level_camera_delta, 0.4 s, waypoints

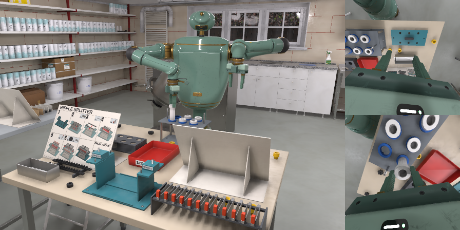R 5 420 1715, 0 100 0, 32 0 -95, 41. L 360 287 1631, 0 100 0, 79 0 -62, 58. Base. Camera 663, 0 27 96, 100 -1 0

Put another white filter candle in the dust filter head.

R500510500500500500494 L500500500
